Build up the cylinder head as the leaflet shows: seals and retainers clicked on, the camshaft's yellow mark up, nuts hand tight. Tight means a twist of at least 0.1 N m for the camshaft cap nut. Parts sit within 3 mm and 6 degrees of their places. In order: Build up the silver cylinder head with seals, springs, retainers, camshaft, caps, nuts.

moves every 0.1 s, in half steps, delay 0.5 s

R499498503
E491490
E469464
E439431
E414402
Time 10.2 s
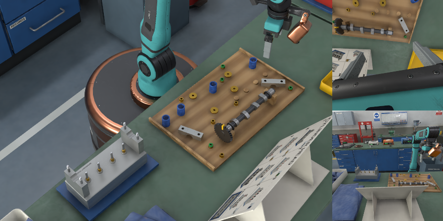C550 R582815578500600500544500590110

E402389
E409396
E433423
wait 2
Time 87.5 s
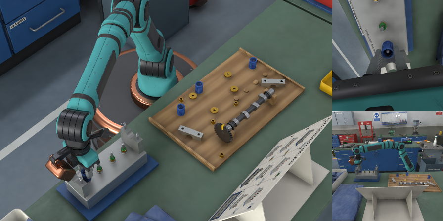C550 R432859486500600500570500428027

R500500503500500500514
R499500504500500500508
hold
hold
R499486501
R499470501
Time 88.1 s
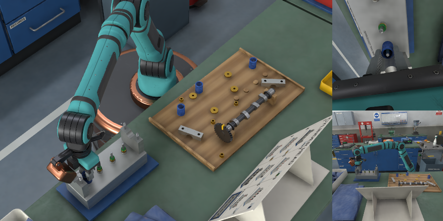C550 R432862486500600500570500428027

R500442503
R503410506
R510384513
R524370524500498500500
R541376544500494500500
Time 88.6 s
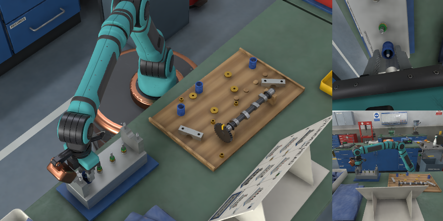C550 R432862486500600500570500428035

R560396565500490500500
R576428585500488500503
R588462599500488500500
R596492605500486500500
R600514607500486500500
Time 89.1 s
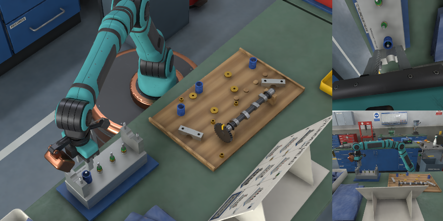C550 R433846487499600500570500429035

R598528606500486500500
R596534605502488499500
R593536605500488497500
R592536606499486498500
R592536606499486498500
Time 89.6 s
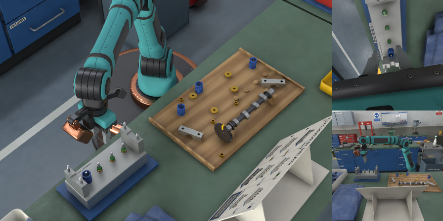C550 R448833502499600500575501434038

R594536605500486500500
R593538606500486500500
R594540605500488500500
R595540608502488499500
R598540609501488497500
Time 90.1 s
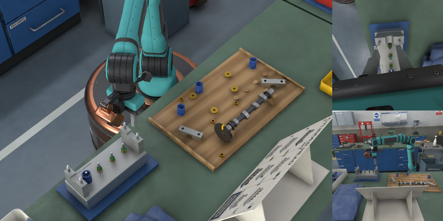C550 R467839522499600500581501441038

R597542608501486497500
R596544606499488498500
R584556595500490500500
R570572578
R549580556
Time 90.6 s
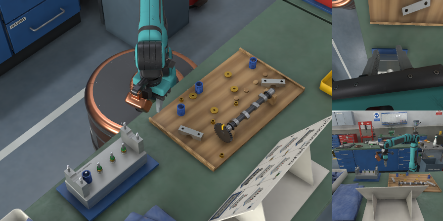C550 R485847542499600500586501449038

R529574535501498497500
R512554521
hold
R500512504
hold
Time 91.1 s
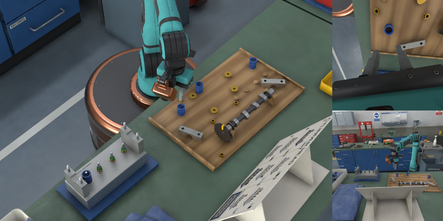C550 R503858561499600499589501455038

hold
hold
hold
R501508502
R500518500
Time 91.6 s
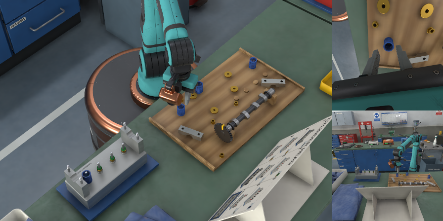C550 R507868565500600500590500456038

R501530497
R501536497
R501536497
R500532500
R499522503
hold
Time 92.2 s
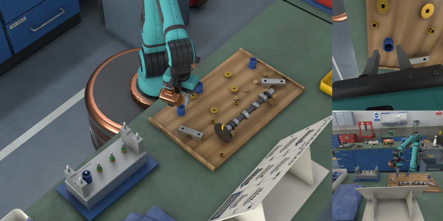C550 R507870565500600500590500456038

hold
R499498503498500501462
hold
hold
R501498502500500500500
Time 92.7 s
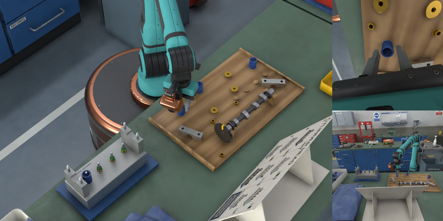C550 R507876564500600500590500456038

R499494503
R499480503
R497462504
R499450503
R498446501
